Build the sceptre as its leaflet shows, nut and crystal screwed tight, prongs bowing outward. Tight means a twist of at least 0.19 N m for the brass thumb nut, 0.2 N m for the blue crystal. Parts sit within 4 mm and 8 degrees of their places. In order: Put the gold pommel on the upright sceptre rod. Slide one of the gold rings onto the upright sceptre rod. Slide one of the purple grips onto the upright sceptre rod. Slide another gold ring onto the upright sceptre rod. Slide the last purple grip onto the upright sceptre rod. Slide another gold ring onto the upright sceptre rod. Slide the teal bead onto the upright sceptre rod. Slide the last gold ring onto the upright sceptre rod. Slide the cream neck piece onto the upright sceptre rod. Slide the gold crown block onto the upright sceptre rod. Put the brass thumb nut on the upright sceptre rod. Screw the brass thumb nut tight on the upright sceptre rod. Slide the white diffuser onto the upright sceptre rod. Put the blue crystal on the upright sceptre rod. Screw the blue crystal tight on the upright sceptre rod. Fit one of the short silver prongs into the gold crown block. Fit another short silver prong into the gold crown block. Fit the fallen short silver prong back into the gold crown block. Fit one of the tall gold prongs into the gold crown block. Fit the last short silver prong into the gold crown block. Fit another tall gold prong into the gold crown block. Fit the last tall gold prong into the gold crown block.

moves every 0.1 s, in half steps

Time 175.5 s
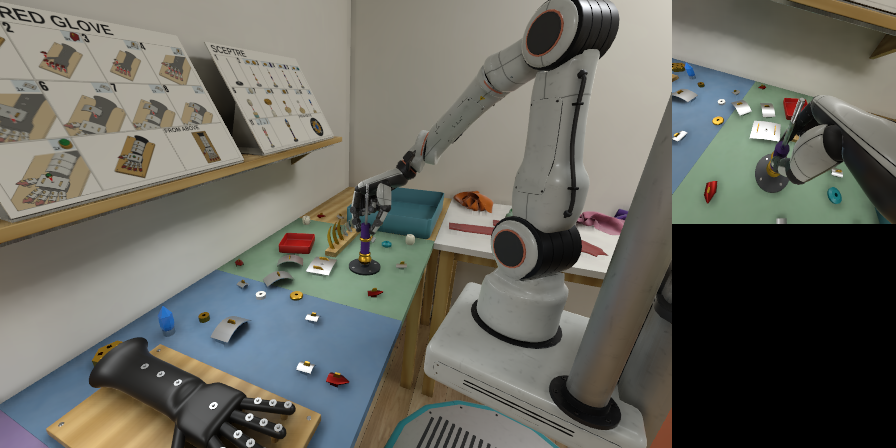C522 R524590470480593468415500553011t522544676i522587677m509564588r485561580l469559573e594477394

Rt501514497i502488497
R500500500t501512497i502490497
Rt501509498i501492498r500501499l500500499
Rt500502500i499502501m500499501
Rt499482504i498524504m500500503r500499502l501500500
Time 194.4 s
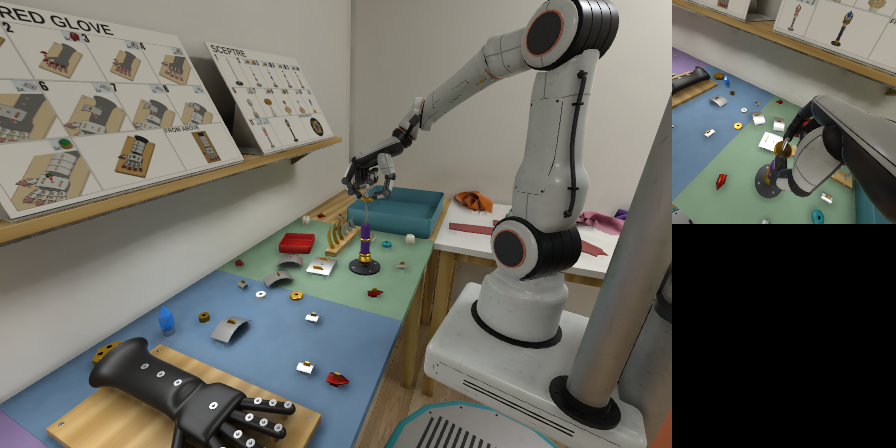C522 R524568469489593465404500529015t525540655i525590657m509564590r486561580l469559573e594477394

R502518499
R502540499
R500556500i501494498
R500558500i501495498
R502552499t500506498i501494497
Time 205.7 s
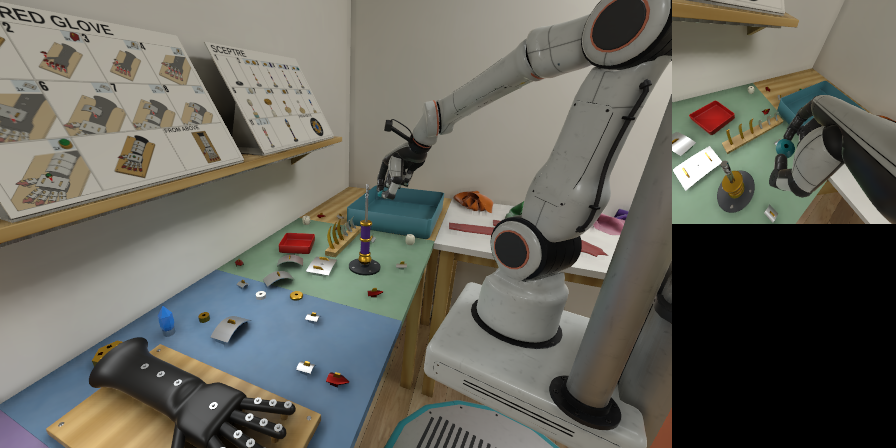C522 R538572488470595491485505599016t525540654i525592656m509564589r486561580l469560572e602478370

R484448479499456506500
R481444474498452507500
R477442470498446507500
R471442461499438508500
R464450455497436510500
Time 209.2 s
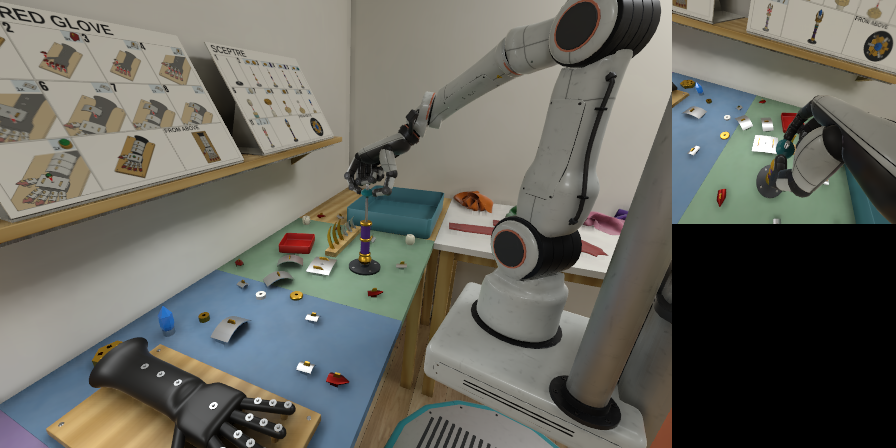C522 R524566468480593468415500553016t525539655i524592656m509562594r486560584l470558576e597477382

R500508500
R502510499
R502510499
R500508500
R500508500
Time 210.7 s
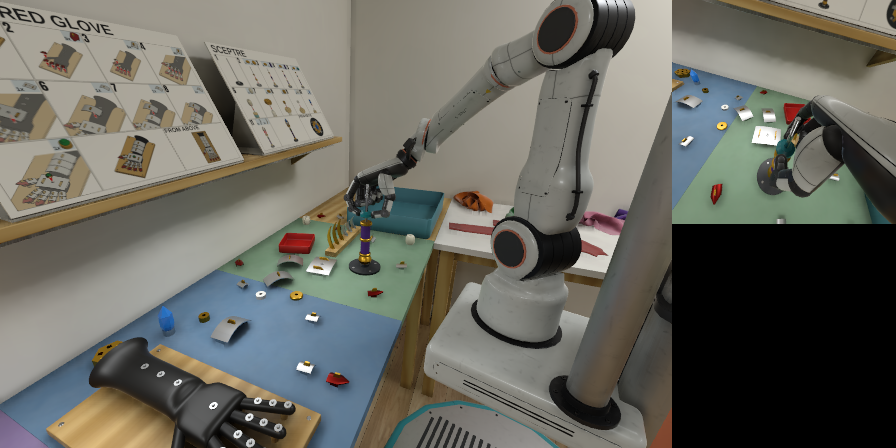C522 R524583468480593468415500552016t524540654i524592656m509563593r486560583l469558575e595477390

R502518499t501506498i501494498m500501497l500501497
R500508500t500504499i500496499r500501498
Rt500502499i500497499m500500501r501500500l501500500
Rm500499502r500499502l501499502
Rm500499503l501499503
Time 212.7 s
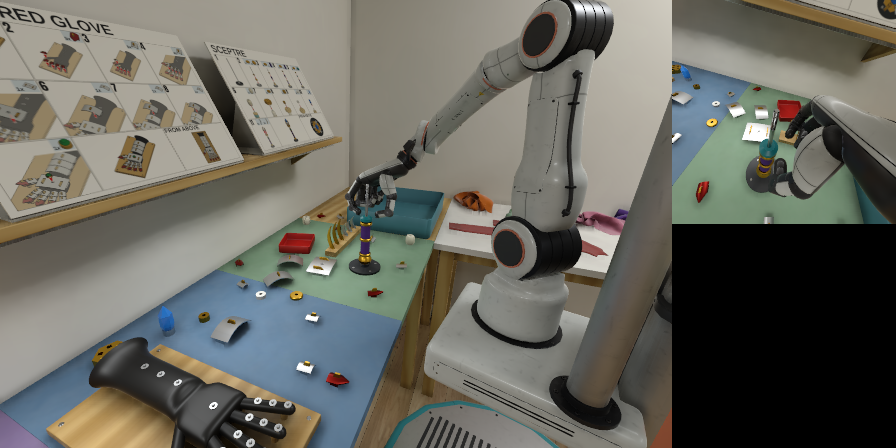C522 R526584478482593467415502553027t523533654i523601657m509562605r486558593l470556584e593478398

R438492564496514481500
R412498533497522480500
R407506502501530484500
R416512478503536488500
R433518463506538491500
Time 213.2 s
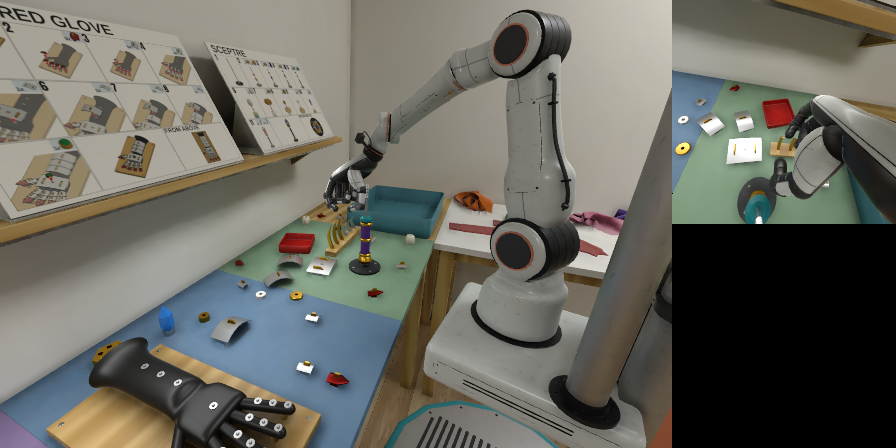C522 R506585486490593466431519570027t523533654i523601657m509562605r486557594l470555585e585479406

R446518458506536495500
R458518454506534498500
R466520451506532498500
R473520453506528498500
R477522455506526498500
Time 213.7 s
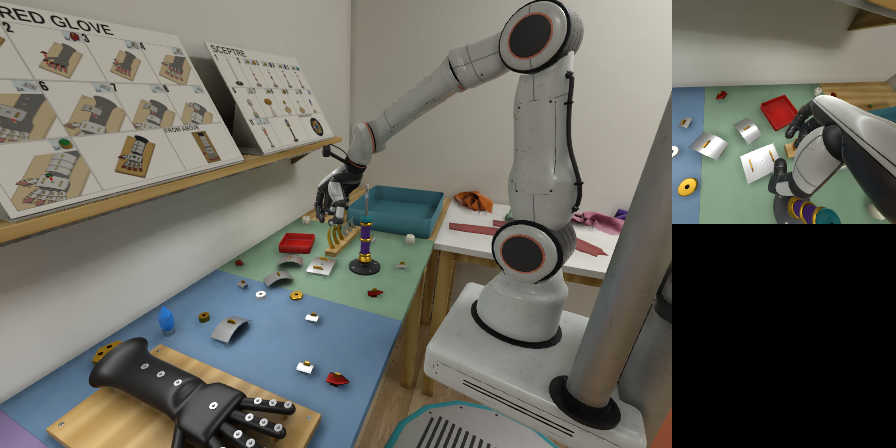C522 R494591474485595473457518588027t523533654i523601657m509562605r486557594l470555585e586478398

R479520458504526499500
R481520457503526500500
R482520459503526500500
R483520458503526500500
R484522455504526502500
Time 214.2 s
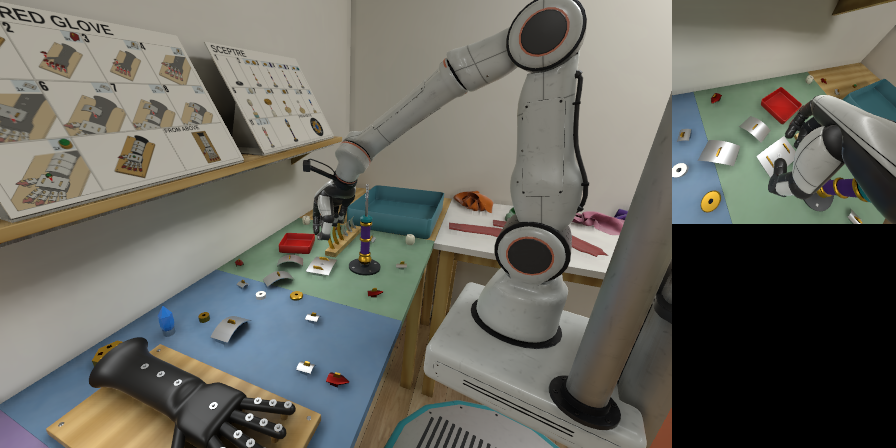C522 R488597463479596481480515597027t523533654i523601657m509562605r486557594l470555585e585478394

R486524451504528502500
R485528446505532504500
R484532442507534502500
R481538432507540502500
R478544420508548504500
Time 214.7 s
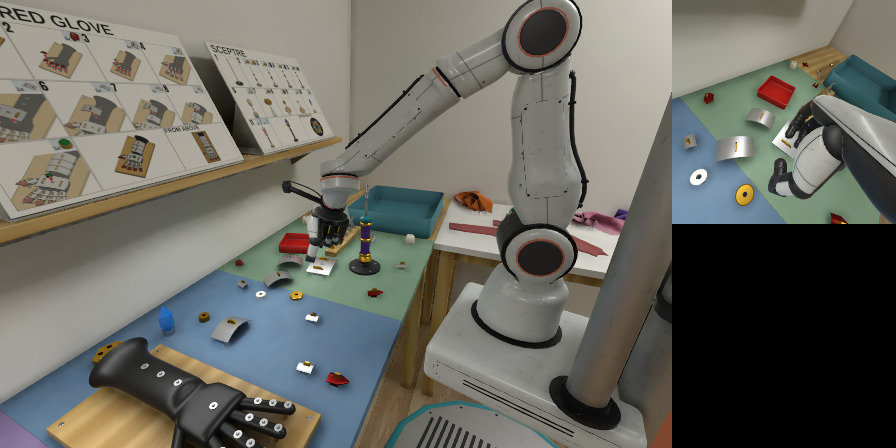C522 R483605448473596495511509599027t523533654i523601657m509562605r486557594l470555585e579479392

R477548412510550503500
R478548417510548503500
R482542429507540502500
R488532447503530500500
R493520468500520500500
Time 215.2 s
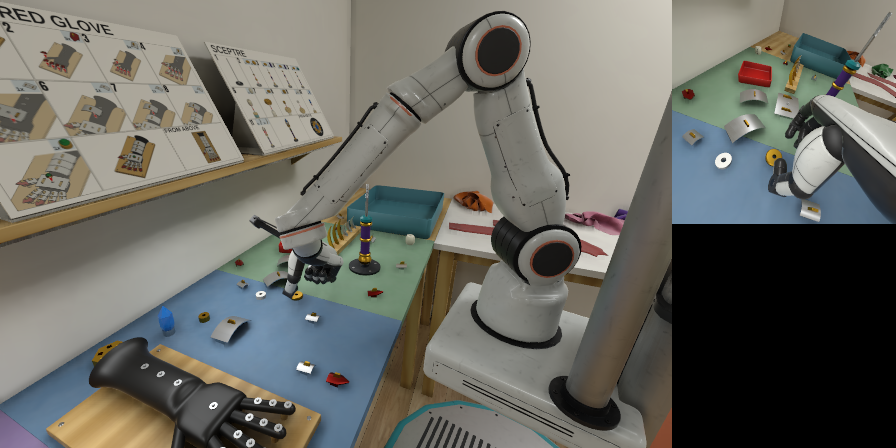C522 R478616429472595516550500587027t523533654i523601657m509562605r486557594l470555585e558486387

R498508487
hold
hold
R503500500499500498500
hold
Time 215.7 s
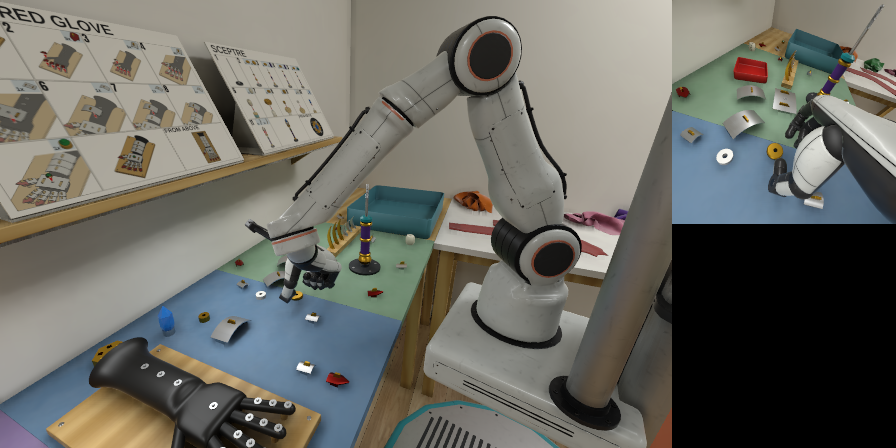C522 R477618427473595516553501585027t523533654i523601657m509562605r486557594l470555585e555487386

R501500502
R498502504
R496506505
R496508505
R498506507
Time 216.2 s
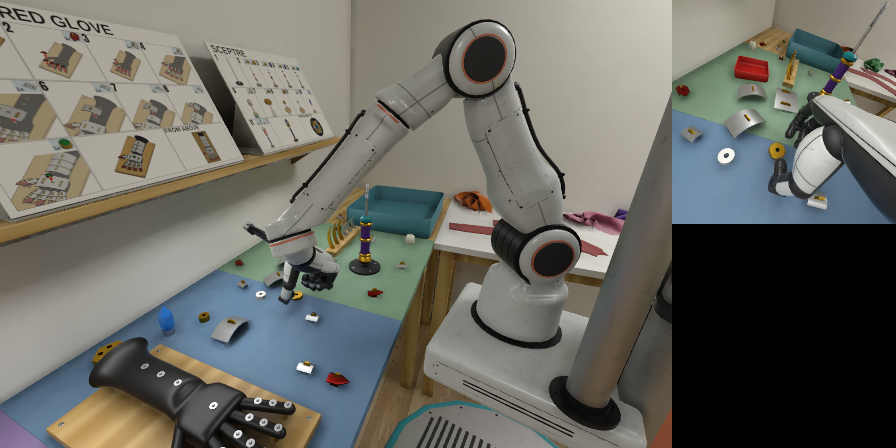C522 R476619428474595516553500585027t523533654i523601657m509562605r486557594l470555585e553488387

R499506506
R498508504
R498508504
R498508504
R501506504
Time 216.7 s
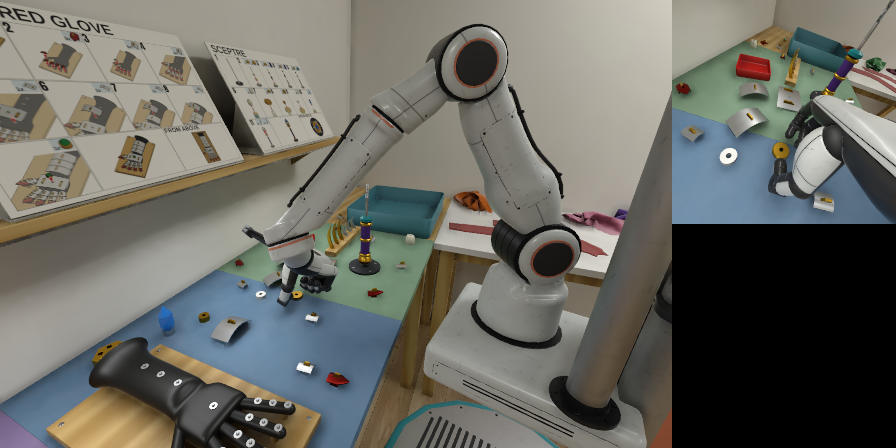C522 R475622429473595516553501585027t523533654i523601657m509562605r486557594l470555585e551489387

R501508504
R500508503
R500508503
R500508503500500500500
R500508503
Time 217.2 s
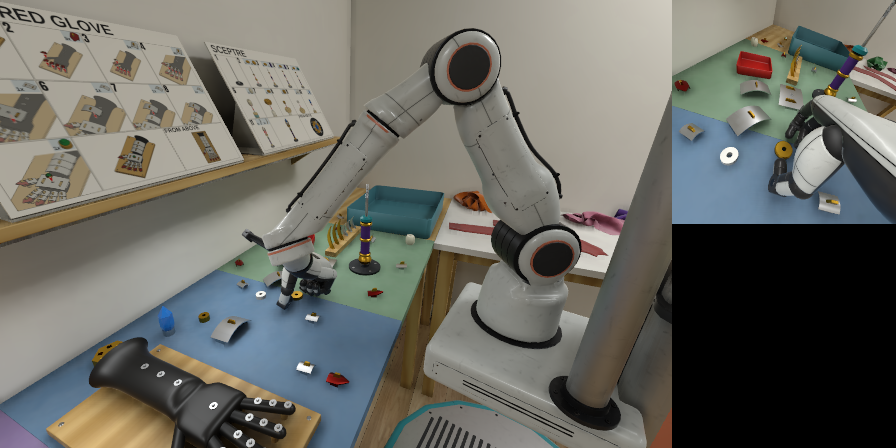C522 R475624430474595516553500585027t523533654i523601657m509562605r486557594l470555585e549490387

R500508500
R503498500
hold
hold
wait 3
Rt500505500i500496500
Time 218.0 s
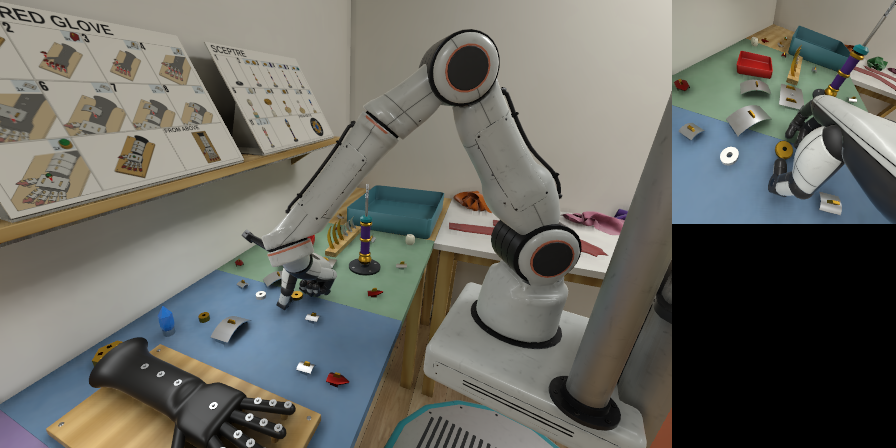C522 R475625430474595516553500585027t523533654i523601656m509562605r486557594l470555585e549490387

R502498499t501506500i501495500
Rt501506500i501495500
Ri501495500
R501498502i500495500
Rt500501500i500495500
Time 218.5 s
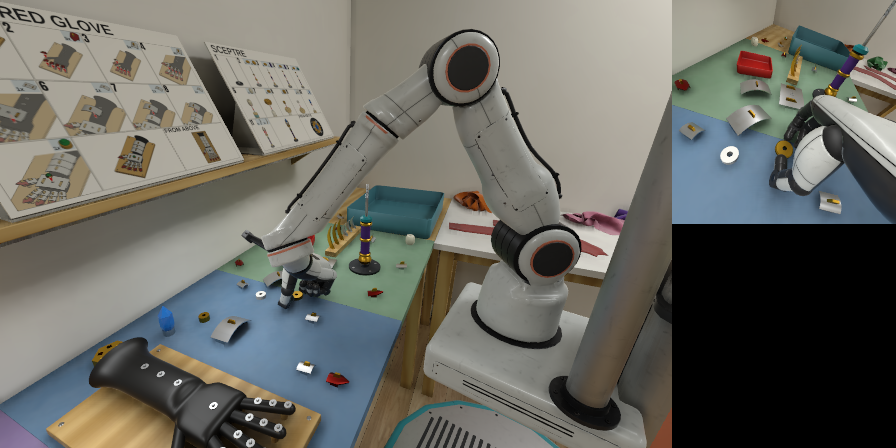C522 R475625430474595516553500585016t524540654i524593656m509562605r486557594l470555585e549490387

Rt500502500i500495500
Rt499499500i500499499
Rt500502499i501497498m500500497r500500498l501501498
Rm500499495r500500496l501501496
Rt501504499i501496499r500500496
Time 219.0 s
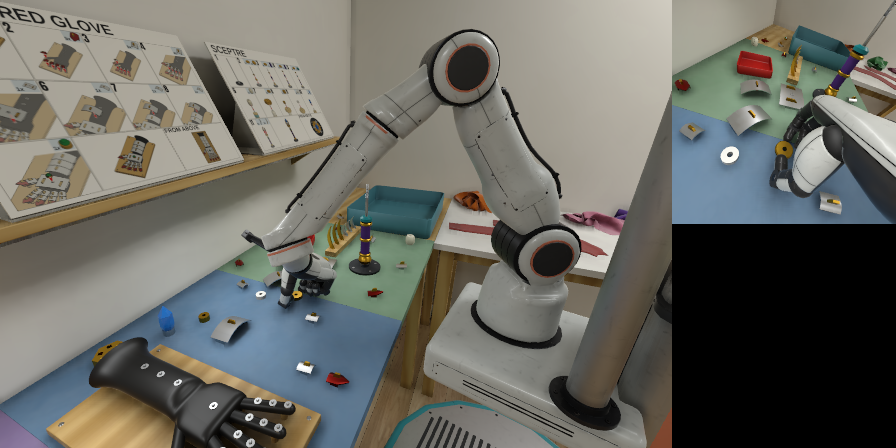C522 R475625430474595516553500585015t524540654i525591656m509562602r486557591l470556582e549490387

Rm500500496r500500496l500500497
Rt500505499i500496499m500500496r500501496l500501497
Ri500495499m500500496l500501497
Rt501506498i501494498m500500496r500501497l500501497
Rt501507498m500501497r500501497l500501497
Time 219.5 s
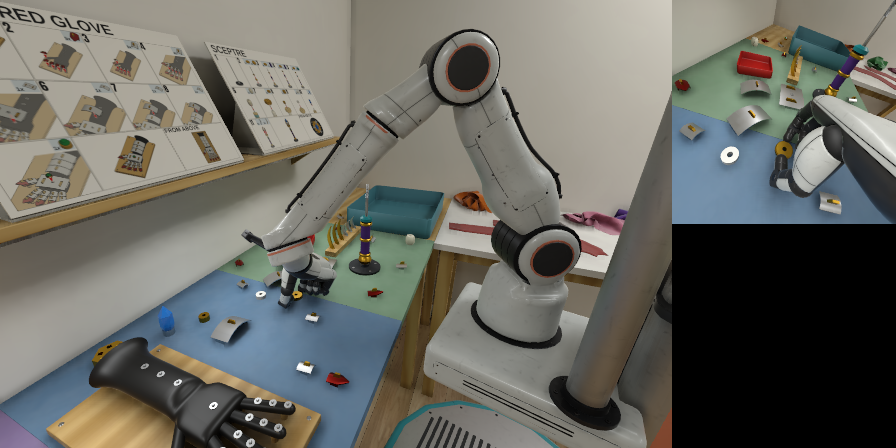C522 R475624430474595516553500585014t524540655i525590656m509562595r486558586l469558577e549490387

Rt501508497i501493497m500501497r500501497
hold
Rt501509497i501492497m500501497r499501497l500501498
Rm500501497
Rt501506498i501495498m500501497r500501497l500501498
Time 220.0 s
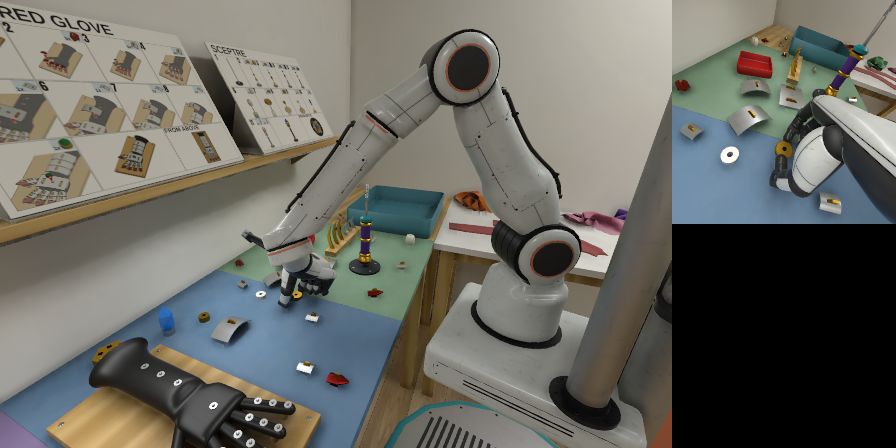C522 R475624430474595516553500585015t524540655i525590656m509564591r485559581l469559574e549490387

R504494502500498500500t501505499i501496499r500502498
R509472508499490498500
R516446518499478498500
R527426533497464500500t500505498i500495498
R534416542496452498500t500506497i500494497
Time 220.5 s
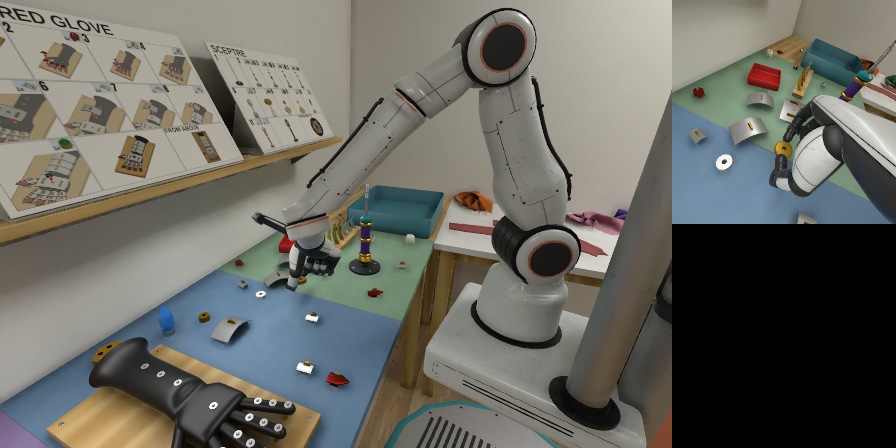C522 R478612435472596508533502594015t525540655i524590657m509564590r486561580l469559573e562484389

R539416546498446497500t500507497i501493497
R542416546500446497500t500508497i501492497m500500499l501500499
R539422543500450497500t501509497i502491497
R536430538499456498500t501510496i502491496
R532438536499462498500
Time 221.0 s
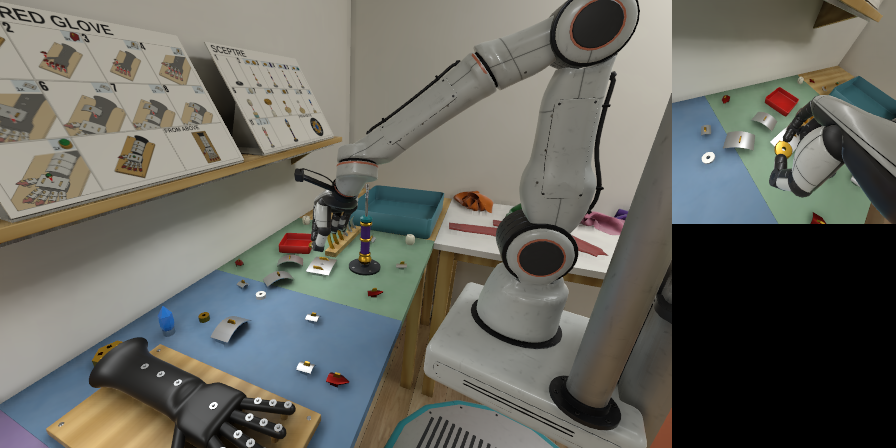C522 R488593444473596494490503599015t525540655i525590657m509564589r486561580l469559572e595477387

R531446532500466497500
R526452528500470497500
R525456526502474499500
R524460525502476499500
R524462522502476499500
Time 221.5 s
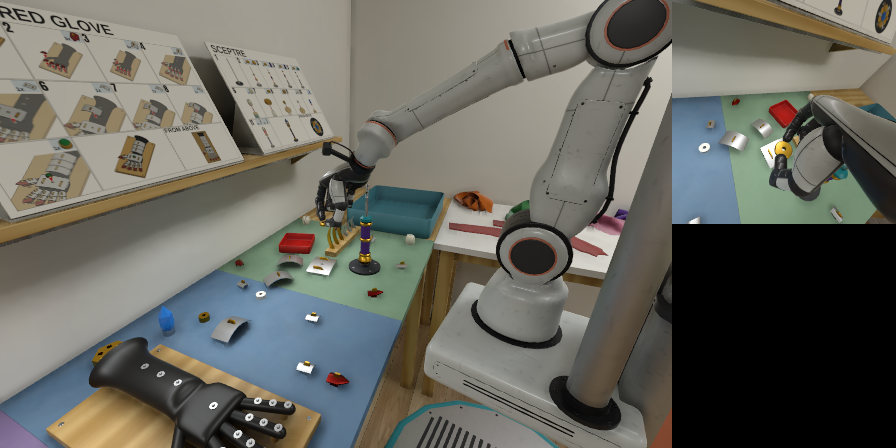C522 R495580452478597487460503592015t525541655i525590657m509564589r486561580l469559572e606478380

R524462522499476498500
R524462522499476498500
R527462523500476500500
R530460523500476500500
R535456527500474500500
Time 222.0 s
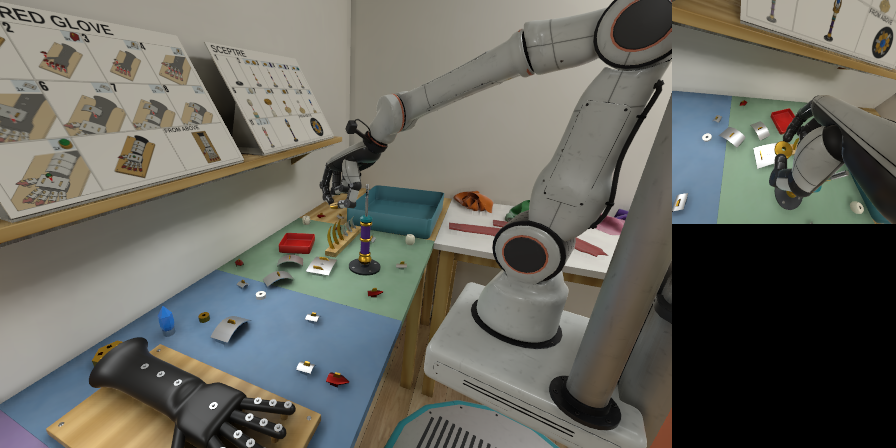C522 R503569458482597483441503580015t525541655i525590657m509564589r486561580l469559572e608478375

R539456529498472501500
R548450531498470504500
R558446534498468504500
R564450532498468504500
R568458531496470505500
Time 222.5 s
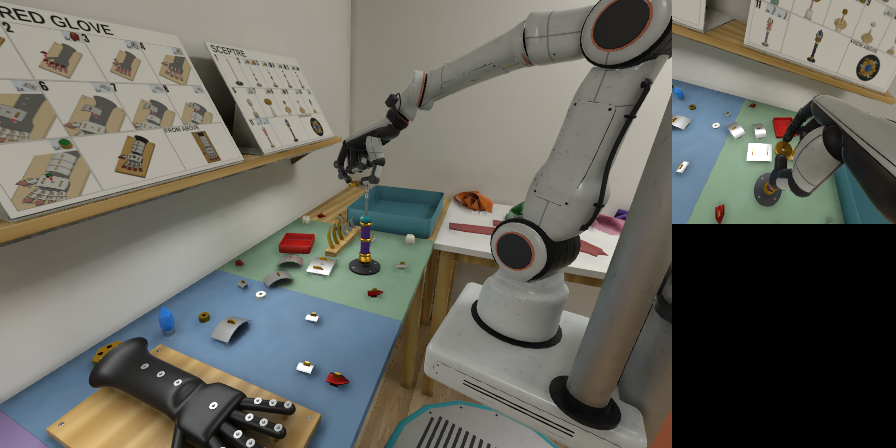C522 R517555466483596478420500561015t525541655i525590657m509564589r486561580l469559572e603478373

R555480524495478506500
R539506516495486504500
R520516507
R508510501
hold
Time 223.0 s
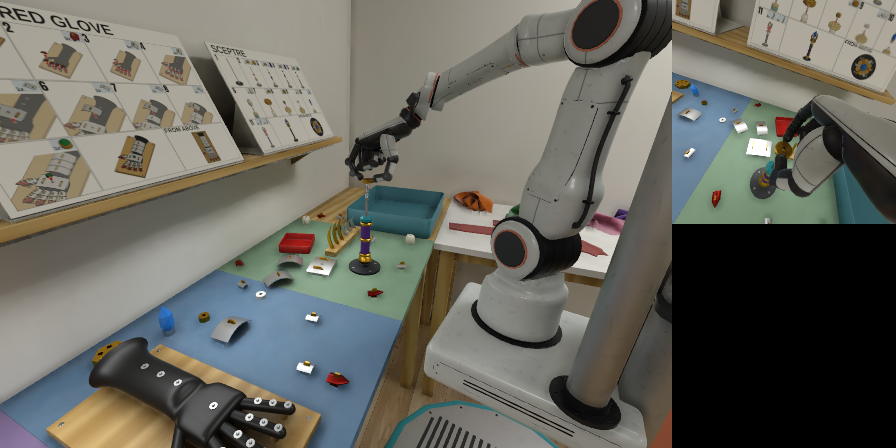C522 R524555469482595474416499553015t525541655i525590657m509564589r486561580l469559572e600477376

R500500500499498498500t500507498i500493497r500501499
R500500500t500504498i500495498
hold
R500502500m500500501r499500500l500500501
R500506500i501496498
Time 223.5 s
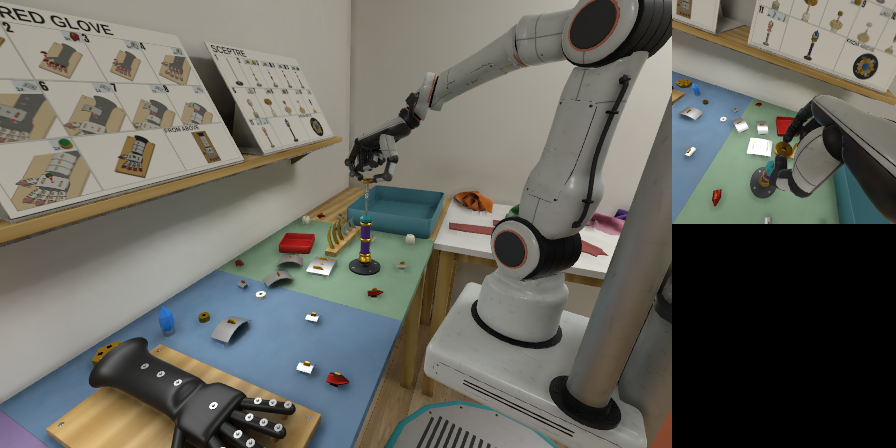C522 R524556469483595474415499553015t525540654i525590657m509564589r485561580l469559572e599477377

R500510500
R500510500
R500510500
R500510500
R500510500
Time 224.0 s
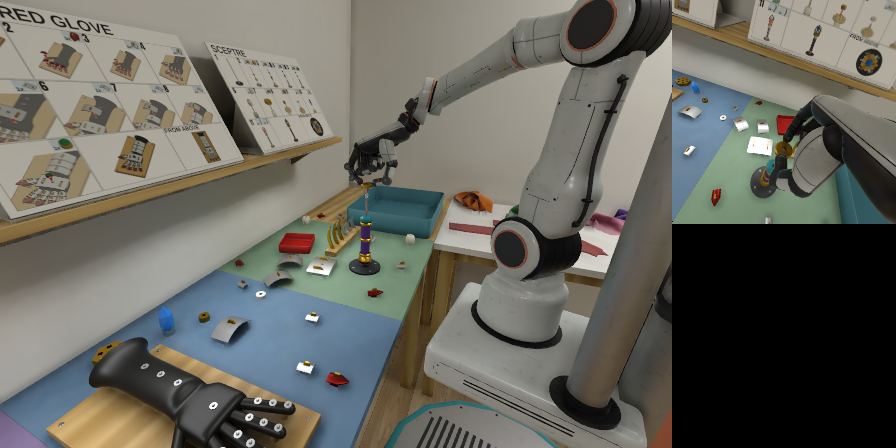C522 R524559469483595474415499553015t525540654i525590657m509564590r485561580l468559573e599477378

R502508499
R502510499
R501510502
R500510500
R500508500
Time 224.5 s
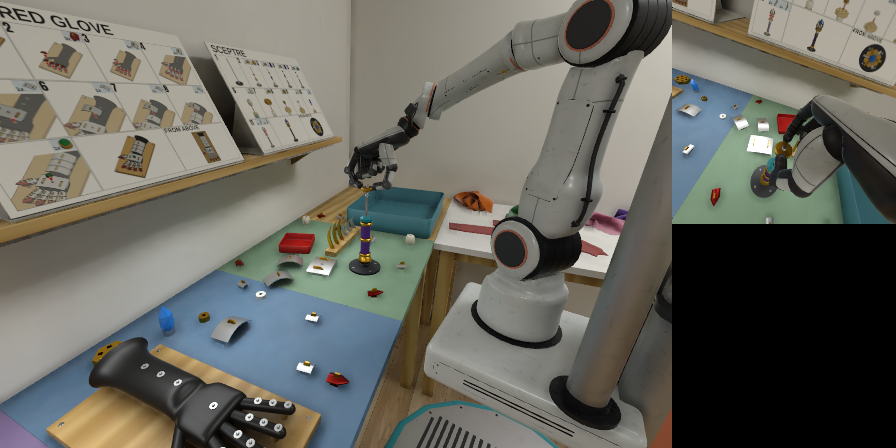C522 R524562469483595474415499553015t525540654i525590657m509564590r485561580l468559573e599477379

R500510500
R500510500
R502510499
R502510499
R500510500
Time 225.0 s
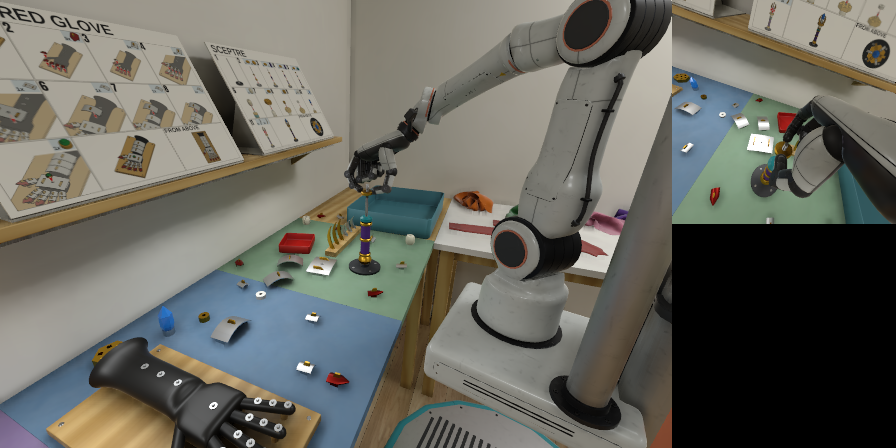C522 R524565469483595474415499553015t525540654i525590657m509564590r485561580l468559573e599477379

R500508500
R500508500
R502508499
R502510499
R500510500
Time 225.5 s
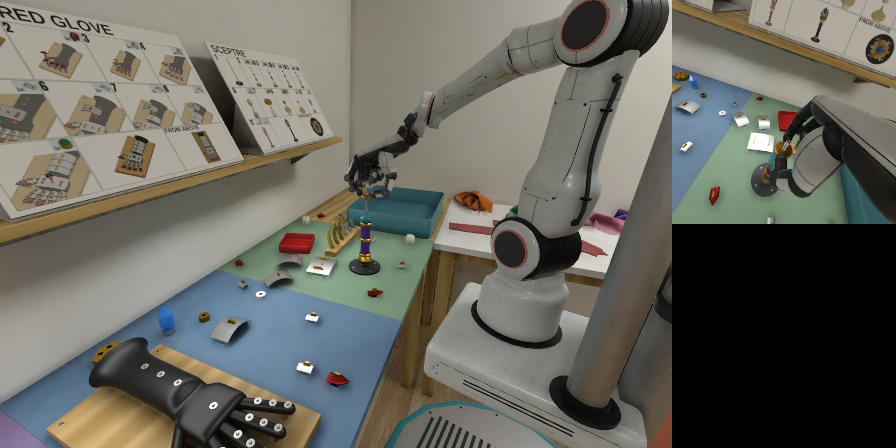C522 R524567469483595474415499553015t525540654i525590657m509564590r485561580l468559573e598477380

R501510502
R500508500
R500506500
hold
hold
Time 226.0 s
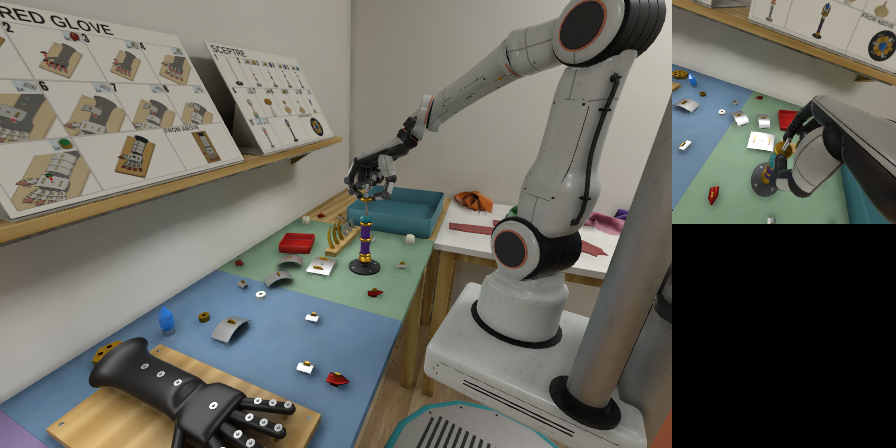C522 R524569469483595474415499553016t525540654i525590657m509564590r485561580l468559573e598477381

R502504499
R502520499
R500538500
R501546502
R500544500t500505498i500495498
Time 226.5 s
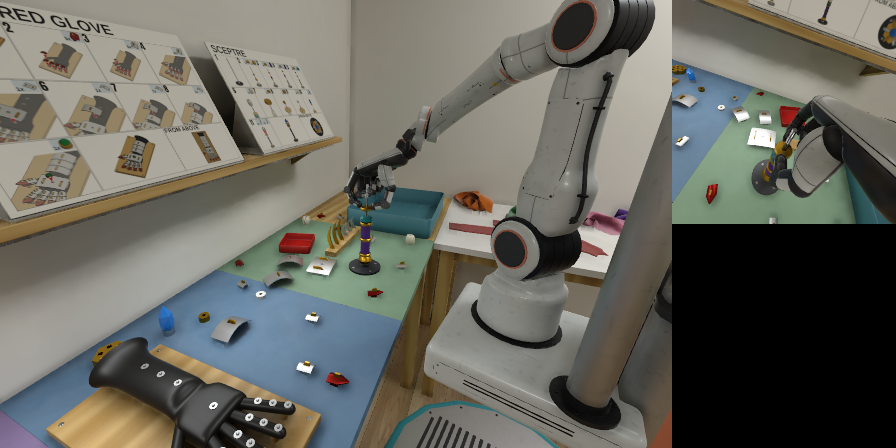C522 R524577469483595474415500553016t525540654i525590657m509564590r485561580l468559573e597477384

R502534499t500506498
R502522499m500500499l501500500
R502510499t500505499i501496499
hold
Rt500507498i501495498
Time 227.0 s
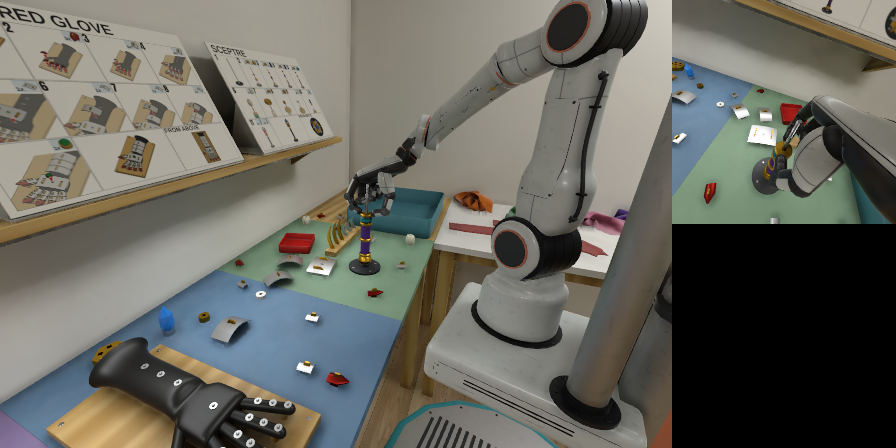C522 R524581469483595474415499553015t525540655i525590656m509564589r485561580l469560573e596477386

Ri501494498
Rt500508497i501493497
Rt500508498i500494499
R500502500t500502505i498504510m500500502
Rt501482520i496527522m500499506r500499502l501499501
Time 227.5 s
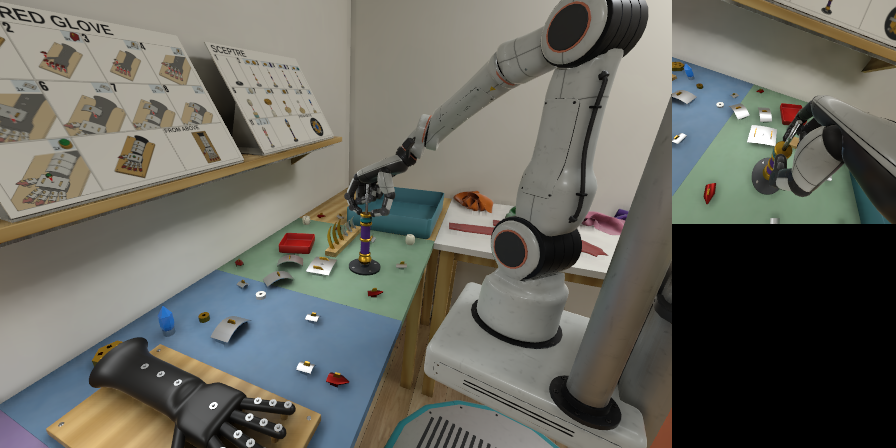C522 R524581469483595474415499553016t525540658i524592663m509564590r485561580l469560573e596477386

Rt493461522i494545520m500499508r501498506l502497503
Rt499449514i499549508m500497512r501497510l502496506
Rt499466503i501528500m499499511r500498506l501498506
Rt501482498l500499504
Rt498493498i501504499r500500503l500499502
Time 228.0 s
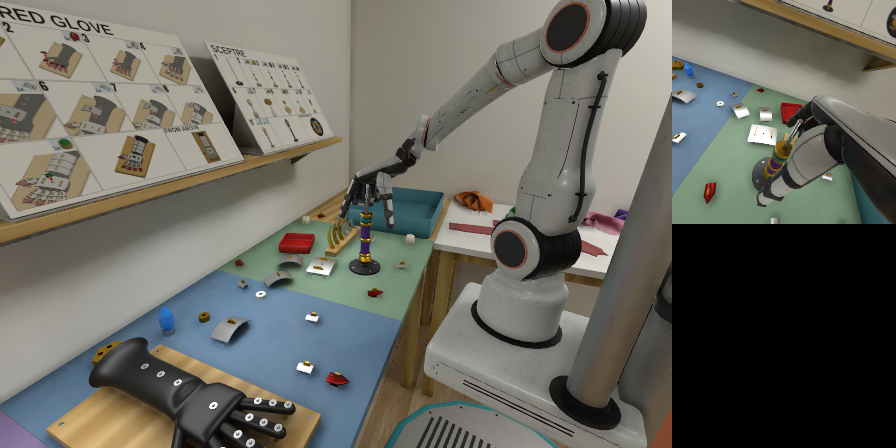C522 R524582469483595474415499553095t523487676i521645677m508562605r486558589l470556580e596477386

Rl500500502
Rr500500503l501500503
Rt500502500i500499500r500499503l501500504
R513496518t500508502i500494502
R528494541500504500500t500513501i500490501
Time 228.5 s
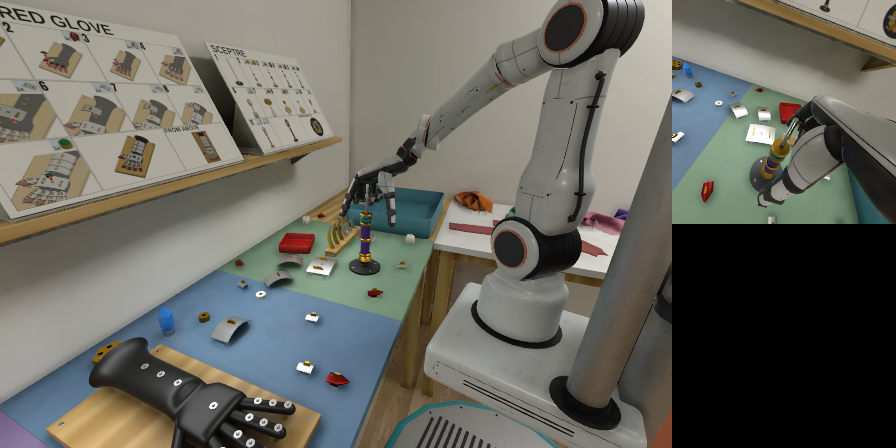C522 R526581472483595474415499553092t522489676i522644678m508562605r486557593l470555584e596477387

R545496561500518497500t500515501i500486501
R556500568500534493500t500511500i500488500
R556504558500550490500t500510500i500489500
R551512545502562489500t500511500i500488500
R540516527502560489500t500511500i500488500
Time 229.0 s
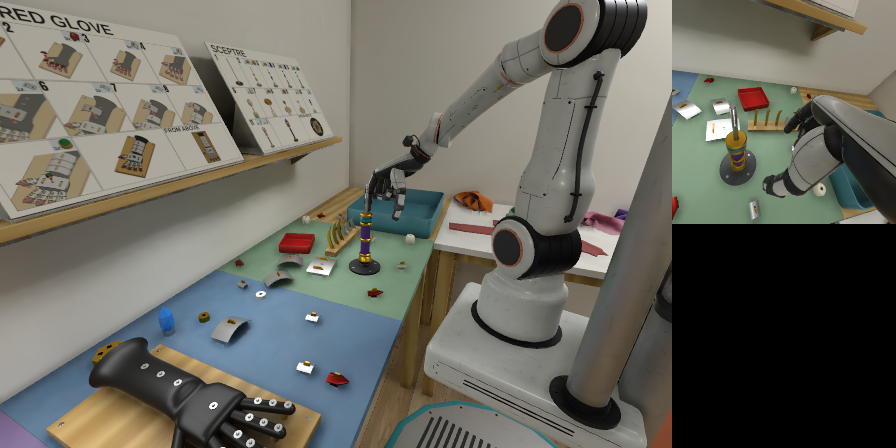C522 R539583487479596480444505583061t522509677i522623678m508562605r486557594l470555585e596477386

R532514519500554490500t500510500i500489500
R526514515501548492500t500509500i500488500
R525514514501544492500t500509500i500488500
R521512512502542493500t500509500i500488500
R518512511501540494500t500509500i500490500
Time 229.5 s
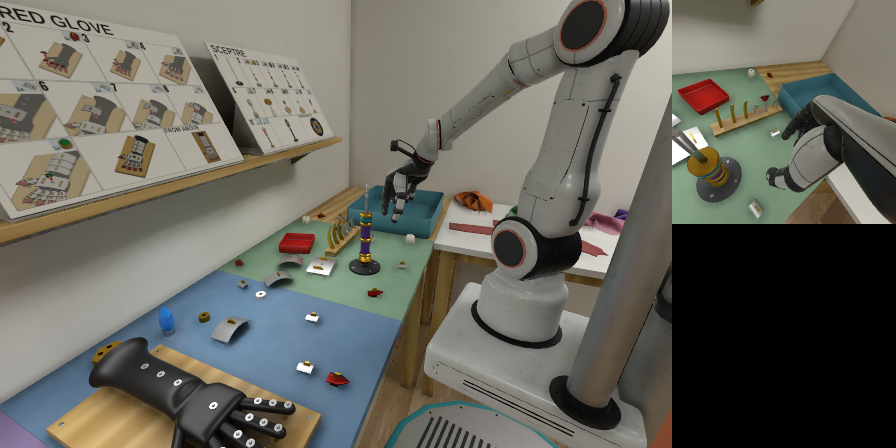C522 R546587492477597488485508599038t522524677i522605678m508562605r486557594l470555585e598477380

R518512511501536494500t500510500i500495500
R520514510501536494500t500501499i500497499
R520514510502538496500t501510498i501487498m500500497r500501498l500501498
R520516510500538497500t500503500i500498500m501500500r499500500l500501500
R518516511500540497500t500507499i500496499m500500499r500500499l500500499
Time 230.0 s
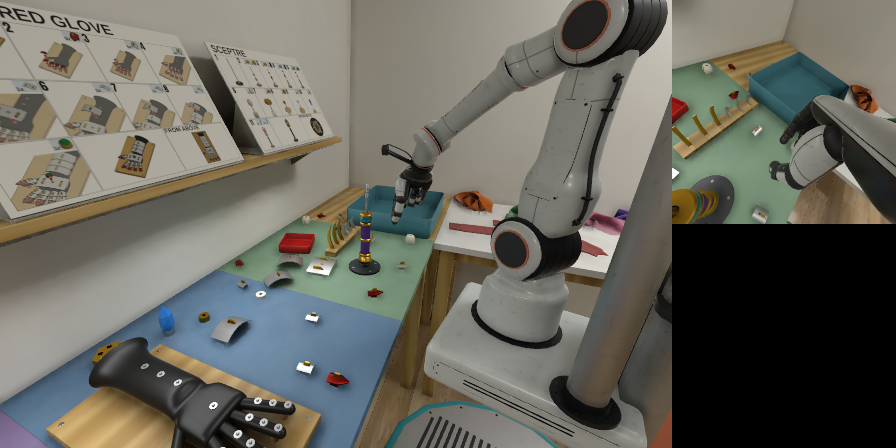C522 R552591495476597496521509597023t522534676i522596678m509562604r486557593l470556584e598477381

R520518510502542496500t499499501i498505501m500500502r500500501l500500501
R521520512503544498500i499503500
R525524514503552498500i499503501r500500501
R528528517505558496500
R529530519506562495500
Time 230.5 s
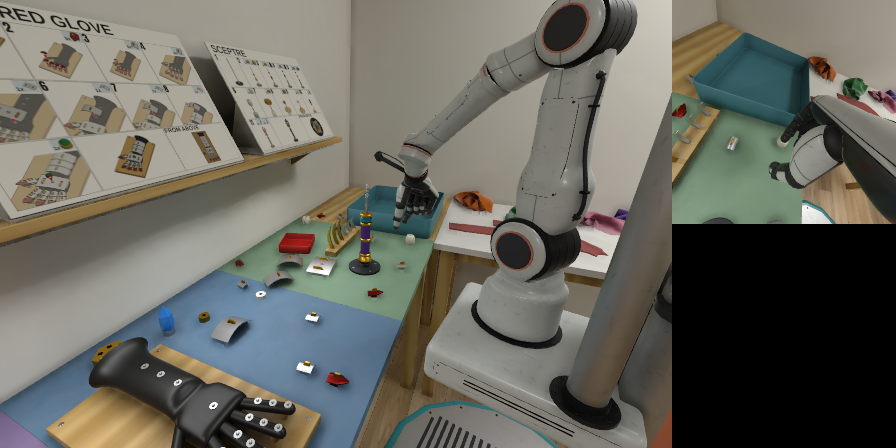C522 R559598500479597509564507577026t521533677i521599678m509562605r486557594l469556584e595477388

R529532519506566495500
R529534519504566495500
R530536520504566495500
R527534520504564495500
R525532516504558495500
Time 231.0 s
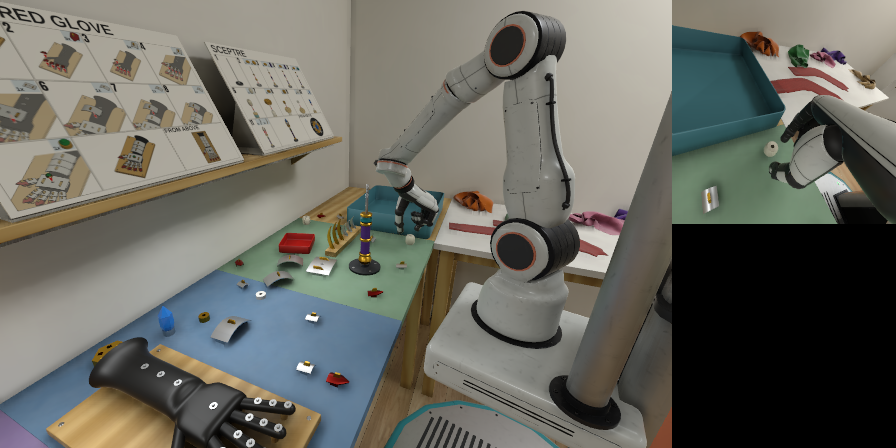C522 R567606506492597522597502526026t521533677i521599678m509562605r486557594l469556584e584480407

R520526513504546495500
R514518509502532496500
R508508507500518497500
hold
hold
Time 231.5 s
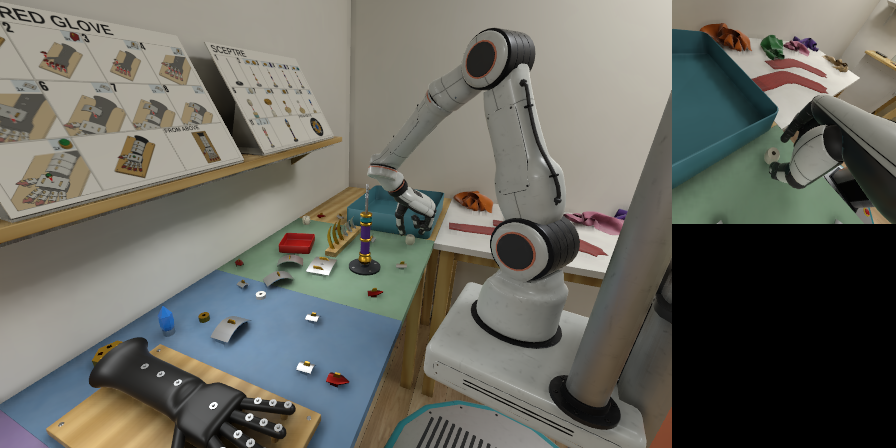C522 R570610509499597524600500505026t521533677i521599678m509562605r486557594l469556584e578484417

hold
R500508503
R499520508
R497526510501500502500
R499526506
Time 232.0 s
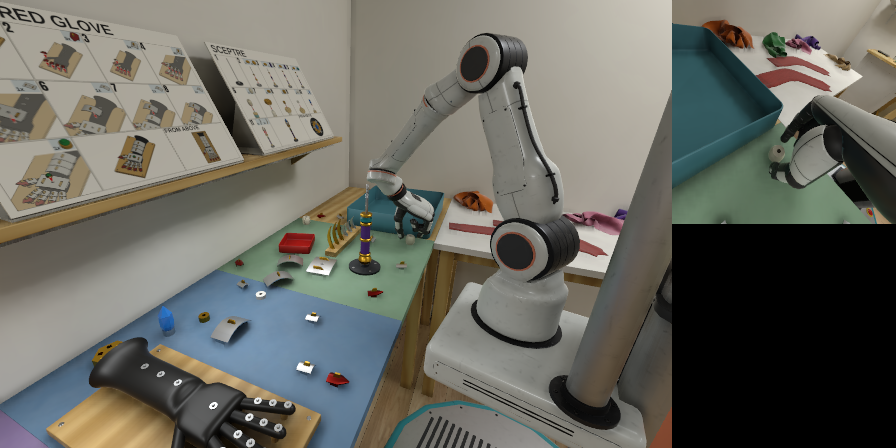C522 R570614510499597524600500506026t521533677i521599678m509562605r486557594l469556584e577486420

R501522502
R500516500
R500508497
R500502497
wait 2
Rt500506500i500494500
